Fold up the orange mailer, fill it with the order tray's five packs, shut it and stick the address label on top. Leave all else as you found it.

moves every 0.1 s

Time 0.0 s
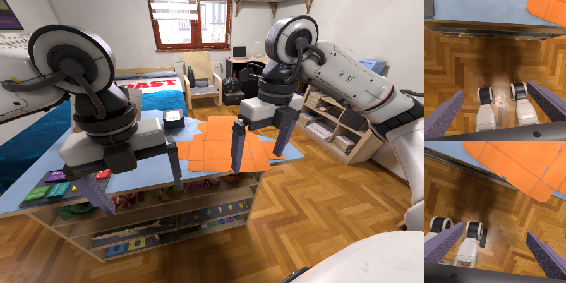C538 R530571320500600499592500540128e597536314 L463573295500600500591500541128e400524259 E475538

hold
E510505
E533515
E558526
E571532
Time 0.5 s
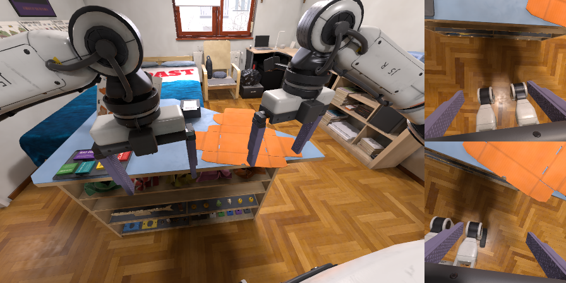C542 R544569315500600499597500525128e609534299 L474572300500600500596500526128e406522275 E484542

E561528
hold
hold
hold
hold
hold
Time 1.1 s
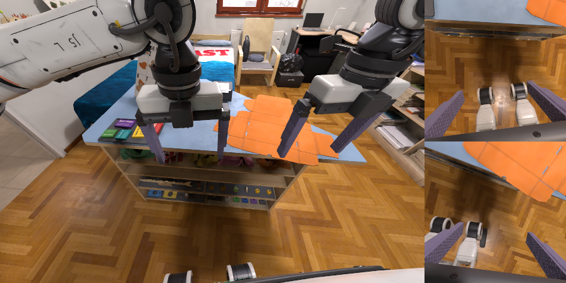C546 R558568307500600499600500508128e619533280 L487570304500600500600500510128e415521291 E494546

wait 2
B500500498
B500500493
B501500485
B502500476
B502500468
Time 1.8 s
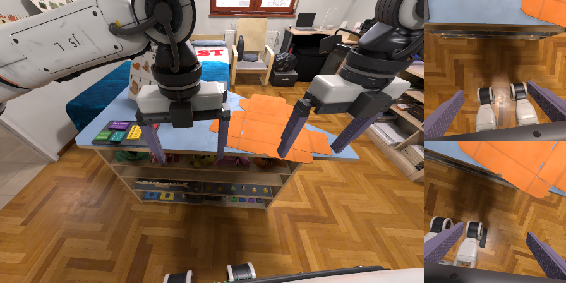C546 R558567307500600499600500508128e619533280 L487570304500600500600500510128e415521291 E494546

R501500500 L501500500 B502500460
B503500453
B503500446
B504500440
R501500499 B504500435
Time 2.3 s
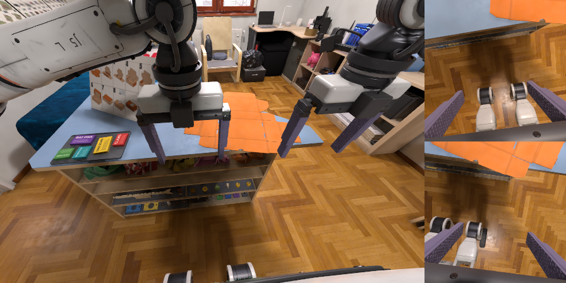C546 R558567307500600499600500508128e620533280 L487570304500600500600500510128e415520291 E494546

B504499430
B504499426
L501500500 B505500423
B505500421
B505500419
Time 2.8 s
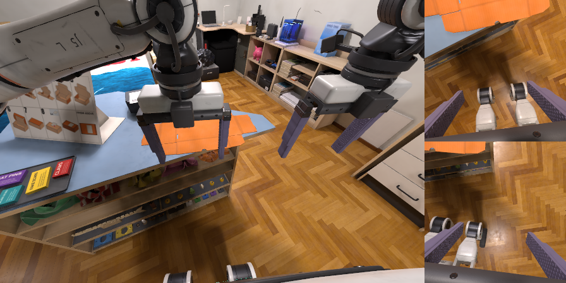C546 R559567307500600499600500509128e620533279 L487570304500600500600500510128e415520291 E494546

B505500419
B505499420
B505499422
B504500424
B504500427
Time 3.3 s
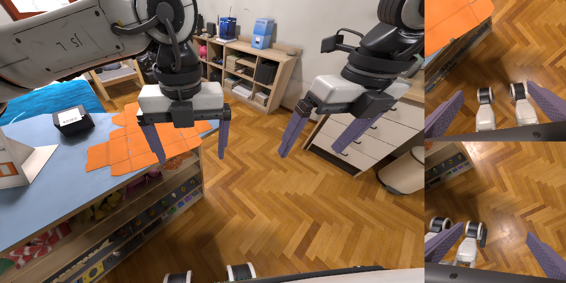C546 R559568307500600499600500508128e620533279 L487570304500600500600500510128e415520291 E494546

B504500431
B504500436
B504500441
B503500448
B503500455
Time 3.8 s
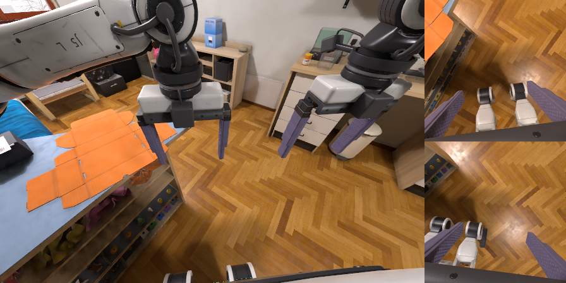C546 R559567307500600499600500508128e621533277 L487570304500600500600500510128e417520293 E494546

R499500500 B502499462
L499500500 B502499469
B501500478
B501501487
R499500500 L499500500 B501500495
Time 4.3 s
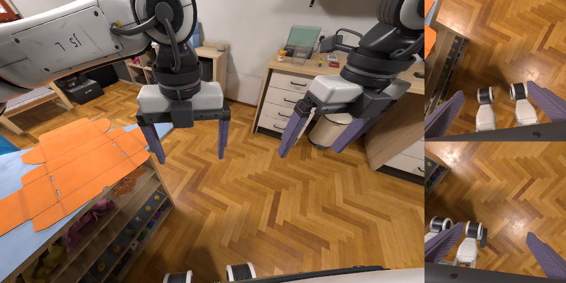C546 R558568307500600499600500508128e619533280 L487570304500600500600500510128e415520291 E494546

B509500499
B524500500
B539500500
R499501503 B548500500
B550500500
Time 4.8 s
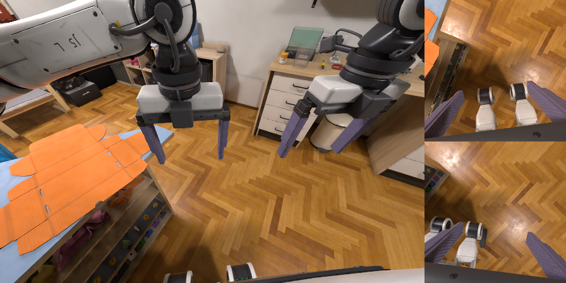C546 R558568307500600499600500508128e619533280 L487570304500600500600500510128e415520291 E494546

B546500500
B535500500
B519500500
B505500502
B499500509
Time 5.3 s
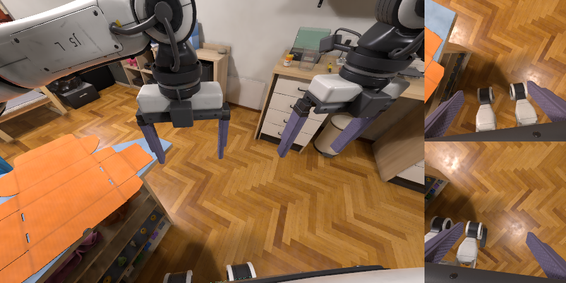C546 R558568307500600499600500508128e619533280 L487570304500600499600500510128e415521291 E494546

B501500519
B505500530
L499500501 B507500539
L499500500 B509500548
R499500500 B510501556
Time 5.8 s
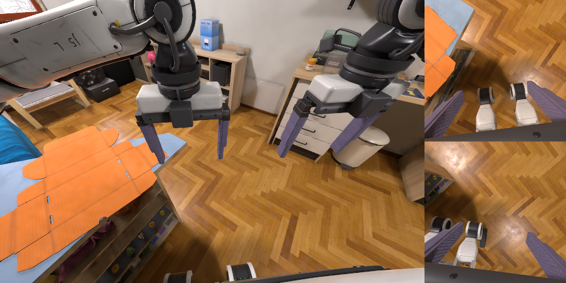C546 R558568307500600499600500508128e618533283 L487570304500600500600500510128e413520290 E494546

B511501563
L499500500 B512501568
B513500573
B513501576
B513501578
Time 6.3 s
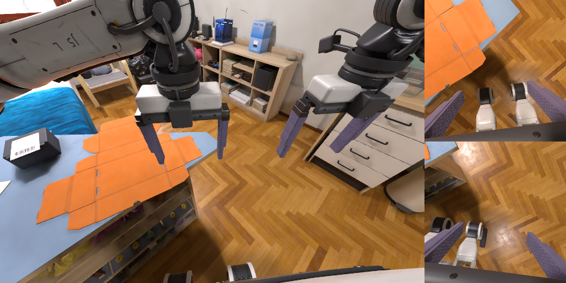C546 R558568307500600499600500508128e619533280 L486570304500600500600500510128e414521291 E494546

L499500500 B513501578
B513501577
B513501575
B512501572
B511501567
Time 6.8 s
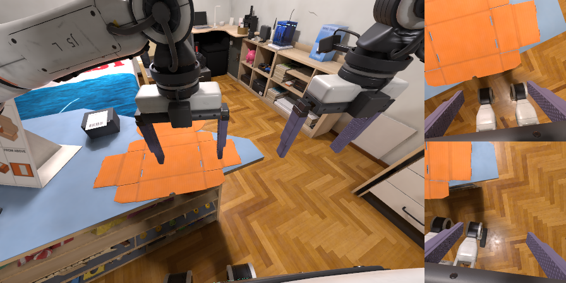C546 R558568307500600499600500508128e619533280 L486570304501600500600500510128e414521291 E494546

B511500561
B510500554
L501500500 B508500546
B506500537
B504500527
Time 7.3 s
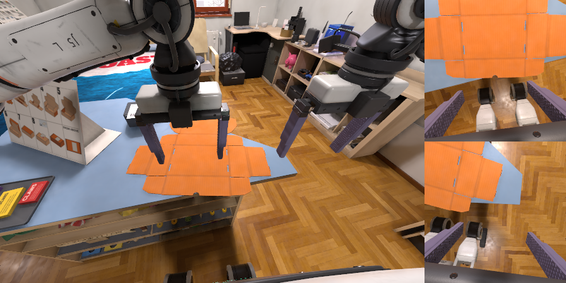C546 R558568307500600499600500508128e618533282 L487570304501600500600499510128e414521290 E494546

R501500500 L501500500 B503500517
R501500499 L501500500
hold
hold
hold
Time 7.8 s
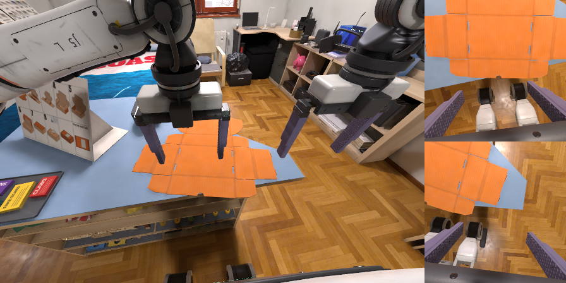C546 R558568307500600499600500508128e619533280 L487570304500600500600500510128e415521291 E494546

hold
R492508500500502500472e498498502 L480506504500502500472e482495492
R485517501500504500460e496496505 L461512509500504500460e463498484
R482519501500504500460e495495505 L453516509500505499460
R483519501500505500460e495497506 L454517508500505500460
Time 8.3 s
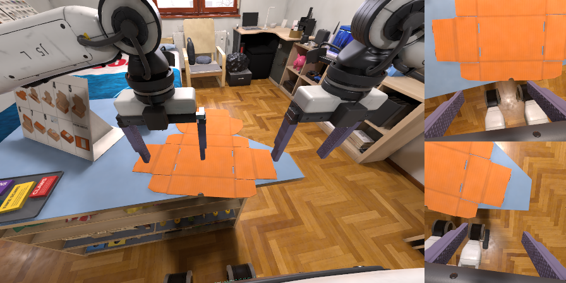C546 R553573307500600499600500504099e618531281 L473574307501600500600499505125e402521286 E494546

R484519501500505500460e493500508 L455516509500504501460
R483519501500504500460 L455516510500504501460
R483521501500504501460 L454518510500505500460
R483524501500505501460 L456519510500505500460
R487529500500504500500 L464525507500503501460
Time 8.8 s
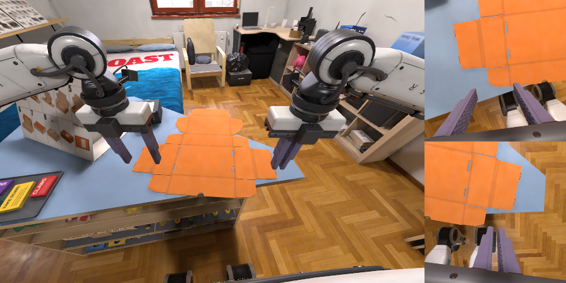C546 R545584308500600499600500496009e613534287 L451583312501600500600499496074e385529274 E494546

R490533500501503500500 L474532504500502501460
R495534500 L486536502500501501460
R498534499 L494536501500501501460
R500535499 L499536500500500500466
R501532499 L500533499
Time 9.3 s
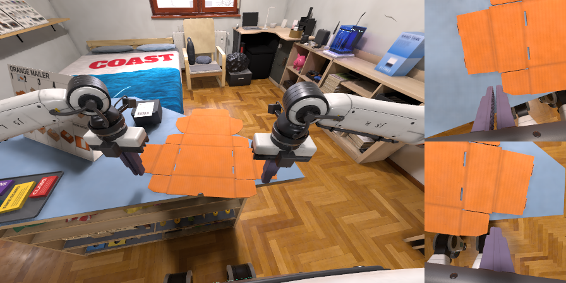C546 R541604307500600499600500492000e612542287 L441603314500600499600500493006e380538269 E494546

R500519500 L500520499501500500500
R500506500
hold
hold
L500500500
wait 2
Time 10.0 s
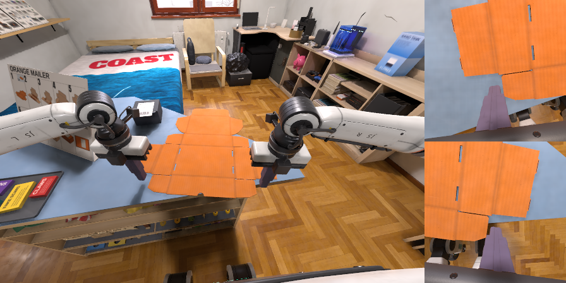C546 R541609307500600500600500492000e612545286 L441608314500600500600500493000e380540269 E494546

R499509500 L500510501
R498518500 L501519501e501504501
R497516500 L502517500
R497510500 L503509500
R496504500e497498503 L504504499
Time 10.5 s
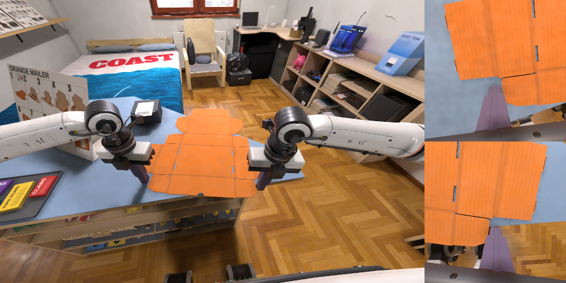C546 R540614307500600499600500492000e611547287 L441614314500600500600500493000e381542269 E494546

R495501501 L506501499
R493501501 L507501499
R493501502 L508501499
R496501506500497501500 L510501495500498499500
R499501510500494502500 L513502490500495498500
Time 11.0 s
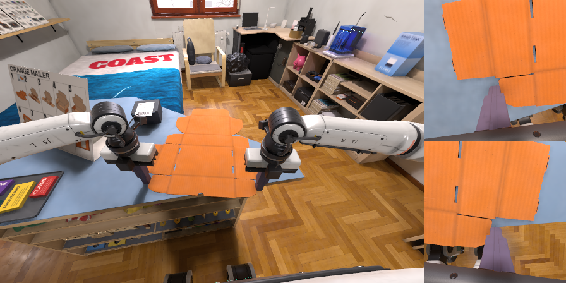C546 R539615308502600499600498494000e610546289 L443615313498600500600502495000e382542271 E494546

R502501515500493502500 L516502486499493497500
R504501516500492503500 L518502484499493497500
R503501514501492503500 L518501484499493497500
R502501512501493502500 L517500487499494497500
R499501508 L514496492499497495500
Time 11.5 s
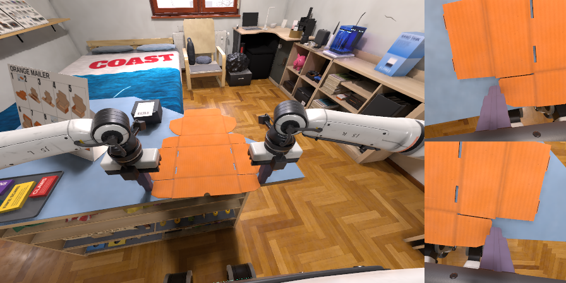C546 R543615315501600498600499507000e611546288 L447615307497600500600503509000e382543271 E494546

L511491497500500492500
L510488500501501486500
R494501501 L511488501502501480500
L512489501502500478500
L514491502502500478500
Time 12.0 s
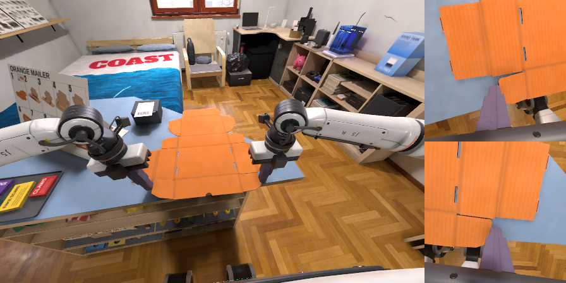C546 R544615315502600499600498508000e611546288 L449609306521598502597479510000e374543261 E494546

L517495501502501478500
L520498502502501479500
L526501502501500484500
L524502503500500492500
L523499502500500502500
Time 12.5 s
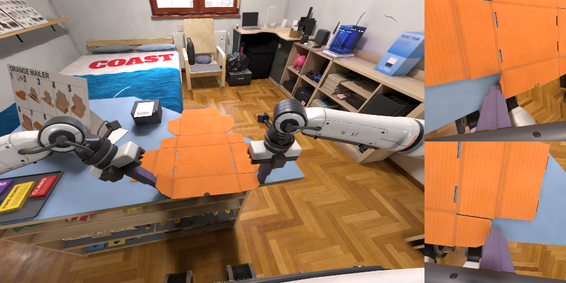C546 R543615315501600499600499508000e611546288 L457608306547588504588452508000e371547253 E494546

L523497502499500511500
L523498502499500515500e527491543
L521500503499500515500
L517505503499500514500
L514511502499500512500
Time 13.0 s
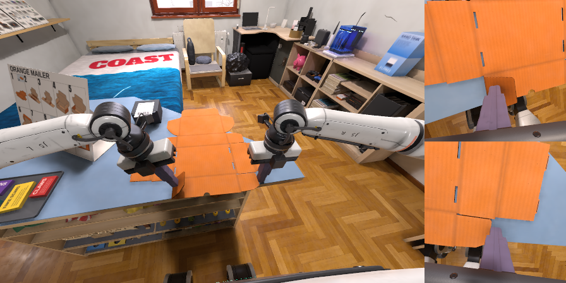C546 R542615316500600499600500508000e611546287 L470608308525597502596475509000e385544274 E494546

L510514501499500507500
R498500500 L506514501500500503500
R494497499500499502500 L502509500
R492492499499499505500 L501503500500500500500
R490489499499500512500
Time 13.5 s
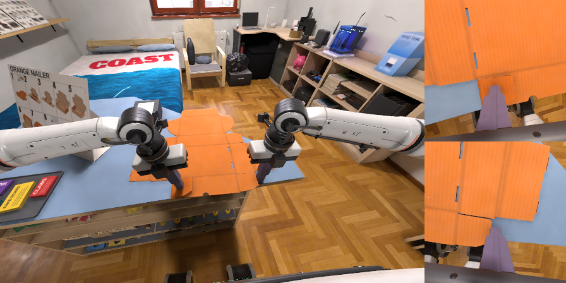C546 R541614315498600499600502509000e611545287 L473613308517599502598483509000e391545279 E494546

R491489499498500518500
R491490498498500520500
R489491498498500520500
R485494497498499520500
R481498498498499519500
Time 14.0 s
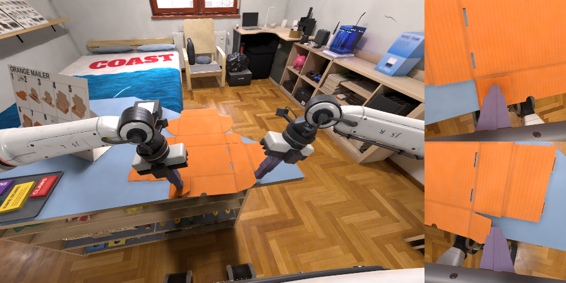C546 R538609315468595496594532508000e622546275 L473613308517599502598483509000e391545279 E494546

R476501498498500515500
R471502496499500510500
R468502494499499500500
R475498498501500489500
R478497499502500485500
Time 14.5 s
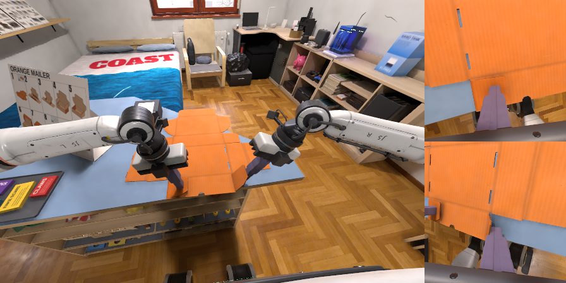C546 R525609314459591495591541508000e617548280 L473612308517599502598483509000e392545280 E494546

R480500499502500485500
R483507499501500486500e466495531
R486512499501500488500 L502504499
R490514499501500492500
R494515499
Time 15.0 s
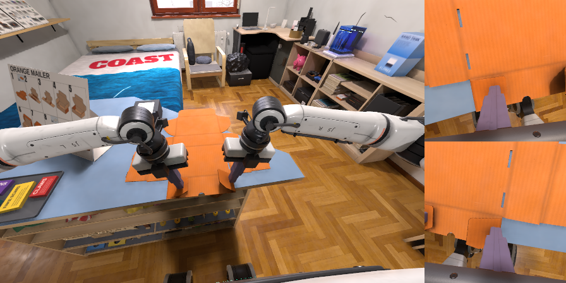C546 R516612313482598498598518509000e601547296 L473613308517599502598483509000e392545280 E494546

R498510499500500499500
R502502500 L500502499
R510487500499500502500 L493489499500500497500
R521473501499500503500 L483476499500500497500
R532474506500500499500 L468475501500500501500
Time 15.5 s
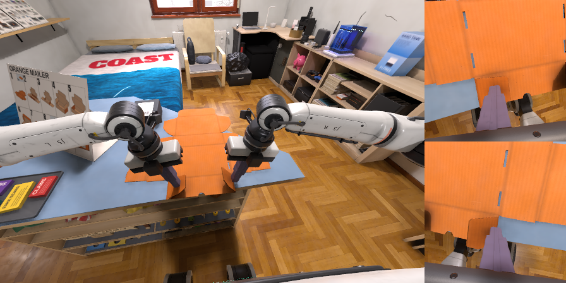C546 R520609313480598497598520508000e604546293 L469607308520598502598480509000e387543276 E494546

R539484514501500494500 L459483506499500506500
R531493529500500493500 L463493522499500506500
R518498542500500494500 L473498537499500505500
R509502549500500495500 L479501545499500505500
R507503551501500496500 L482502546500500505500
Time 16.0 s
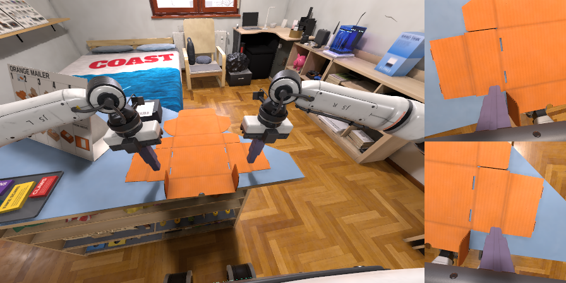C546 R534604330490599497599510508000e604542293 L452603322511599500599489510000e386539275 E494546

R507503550501500496500 L484502547500500505500
R506502550502500496500 L484503548500500505500
R506502551502500496500 L484503548501500504500
R505502550502500496500 L484504545501500504500
R504508542502500496500 L486509538501500504500
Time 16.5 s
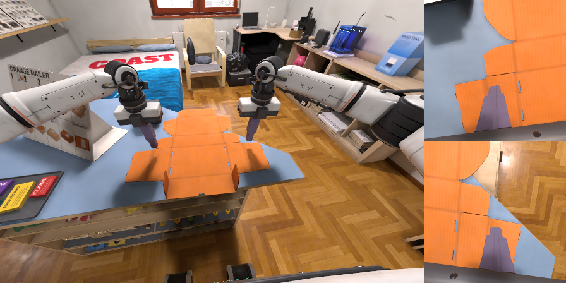C546 R538605358497600498600503509000e589541302 L443604347503600499599497510000e399538285 E494546

R504514532501500497500 L489514529501500503500
R503511518 L494511516
R501504506502500499500
L500500501
hold
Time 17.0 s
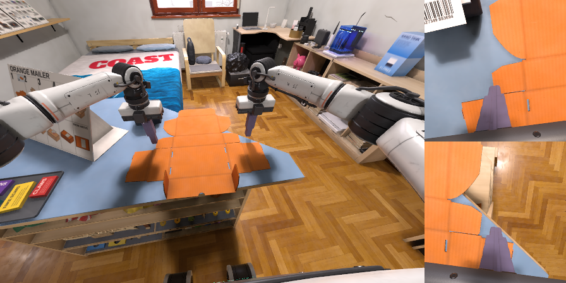C546 R539609366500600499600500509000e582541305 L440608355501600500600499510000e405540289 E494546

R498502501 L499501501
R491504501 L491503502
R485507502 L484507502
R488511501 L488512502
R496514500 L496514501
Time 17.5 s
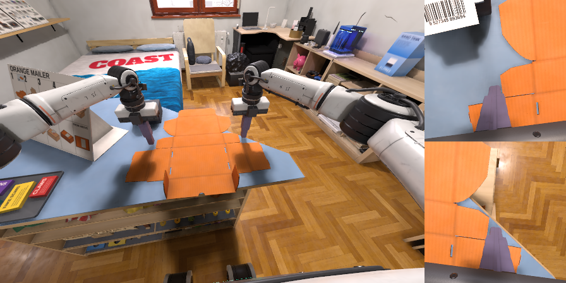C546 R535611367500600499600500509000e578543306 L436611356501600500600499510000e404541288 E494546

R499512500 L501511500
R498508500 L502508500
R495504500 L504504501
R493503499 L506501501
R491503499 L507501501
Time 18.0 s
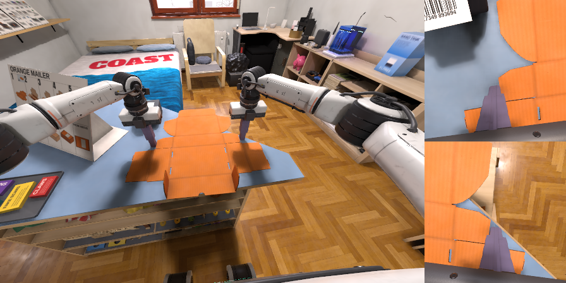C546 R534615367501600500600499508000e577544306 L437615356501600500600499510000e405543288 E494546

R491503499 L507501501
R495503499 L511501502
R499503499 L515501502
R504503499 L519501502
R506503499 L522500501
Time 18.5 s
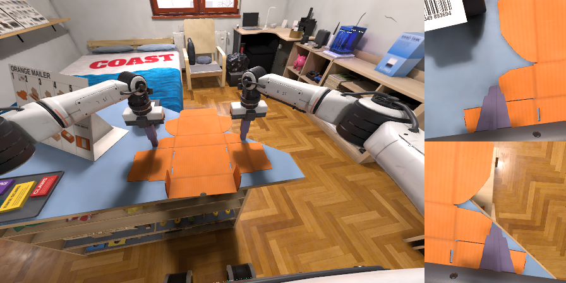C546 R535615367502600500600498508000e578544306 L439615357498600500599502510000e408542290 E494546

R504503499 L520496501501501495500
L515492502501501492500
L513488502502501486500
L513488501502501481500
L514488501502501478500
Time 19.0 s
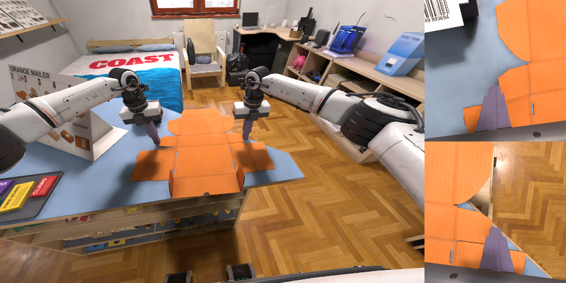C546 R537615367501600500600499508000e579544305 L442611357513599501599487510000e403543287 E494546

L516490501502501478500
L519495501502501478500
L523499501502501480500
L528503502501501484500
L524501503501500491500
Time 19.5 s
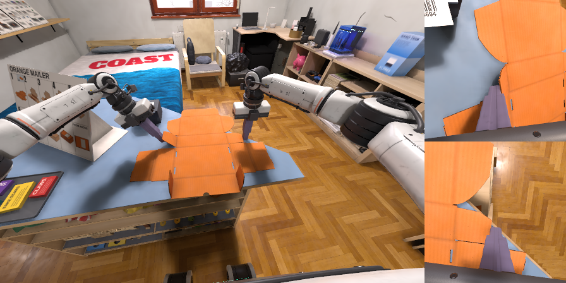C546 R537615367501600500600499508000e579544305 L450608357546589504588454508000e397549283 E494546

L524499503500500502500
L524497503499500511500e519486513
R495503499 L523498503499500515500e526482518
L519501502498500516500
L516505502499500514500
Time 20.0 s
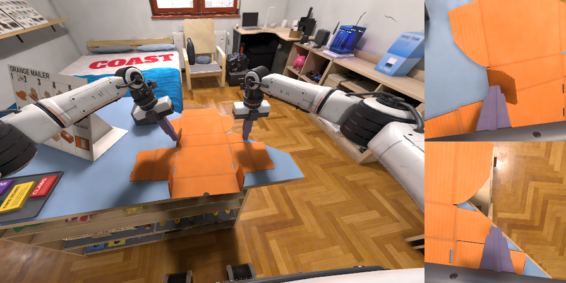C546 R537615367502600500600499508000e579544305 L462607359530595502595470509000e409543290 E494546

L514510502499500511500
L510514501499500507500
R494502499 L506514501500500504500
R491498499499500503500 L503509501
R489493499499500506500
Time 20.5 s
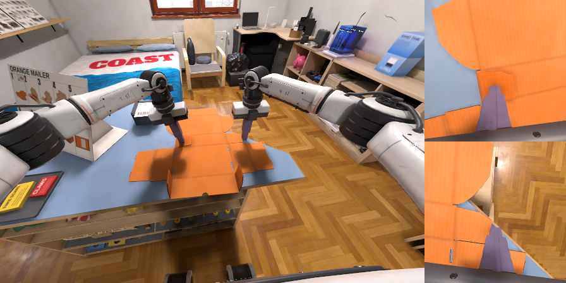C546 R536615367500600499600500508000e579544305 L467613359517599502598483509000e418543293 E494546

R490489500499500513500
R491489500498499518500
R492490499498499520500
R490490499498500520500
R486494498498500520500
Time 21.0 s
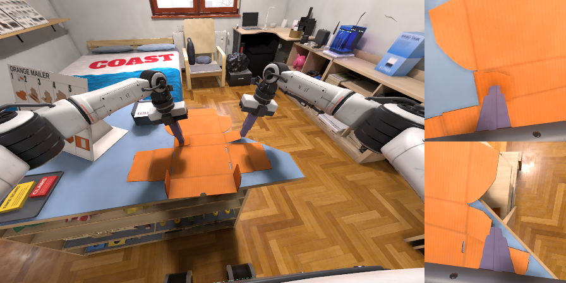C546 R532610367471596496595529508000e587546302 L467613359517599502598483509000e418543293 E494546

R482498498498500519500
R478500497498500515500
R475501496499499508500
R474499497500499498500
R475497498501500489500
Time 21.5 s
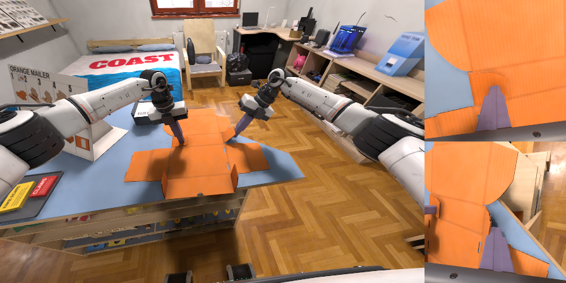C546 R522609365454589494588546508000e587550302 L467612359517599502598483509000e418543293 E494546

R476497497502500485500
R479500497502500485500
R482506498502500486500
R485512499501500488500
R490515500500500492500
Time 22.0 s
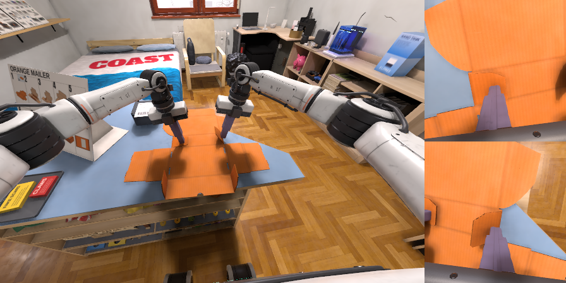C546 R511611364479598497597521509000e572545307 L467612359517599502598483509000e418543293 E494546

R495515500500500496500
R499511500
R502502500 L499501499
R510486501500500502500 L492489498500500498500
R520473502500500503500 L481476497500500497500
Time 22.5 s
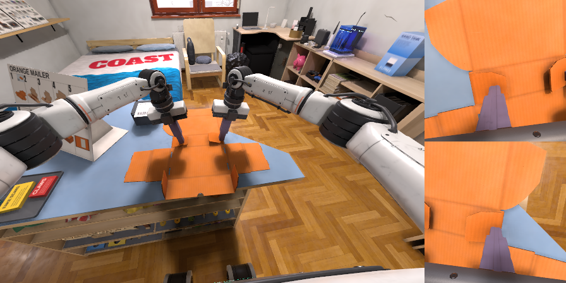C546 R511612364482598497598518509000e571545307 L466611359518598502598482509000e416542292 E494546

R533473502500500499500 L467475494500500500500
R543483500500500494500 L457485489499500505500
R547494491500500493500 L456494481499500507500
R546500481501500494500 L459499472499500507500
R546503475501500494500e543496483 L460500466499500506500
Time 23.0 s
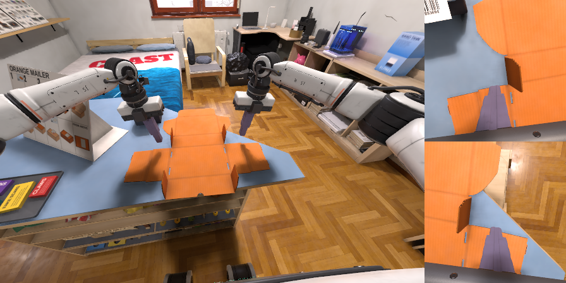C546 R534604360489599499599511509000e588541302 L445603350511599502599489509000e399538285 E494546

R546503472500500495500 L461501465499500505500
R546501472499500495500 L461503464499500505500
R546502473499500495500 L463505464498500505500
R538507477499500496500 L469510470498500504500
R527513482499500497500 L476514477499500503500
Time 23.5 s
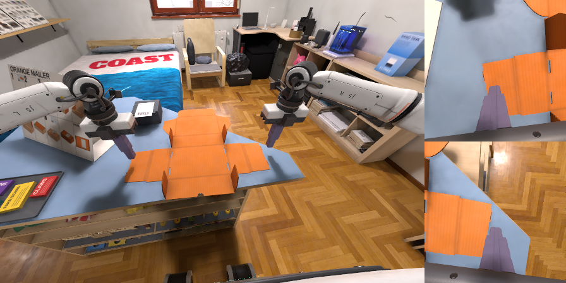C546 R556605347498600500600502509000e609540290 L426605333502600501600498509000e380538270 E494546

R514510490 L487510488
R504503497500500499500 L496503496
L500500500
hold
hold
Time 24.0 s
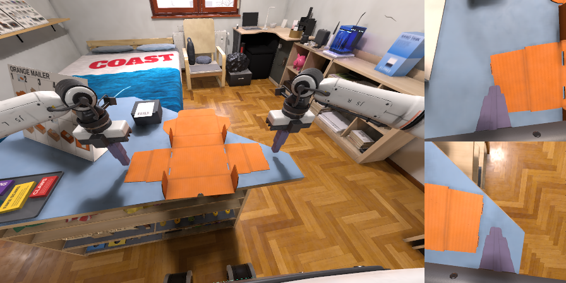C546 R561609343500600499600500509000e612541288 L421609328501600500600499509000e378539266 E494546

hold
R491504498 L491503499
R483509497 L484507498
R486513497 L488512499499500500500
R495515499 L497514501
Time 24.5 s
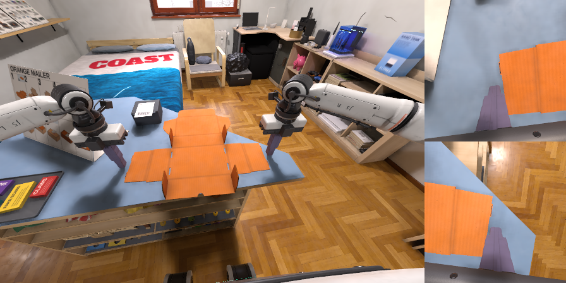C546 R556613342500600499600500509000e610542289 L417612328501600499600500509000e377540265 E494546

R499513500 L502512501
R498509500 L502509500
R496504500 L504505500
R494502500 L506501501
R493503500 L507501501
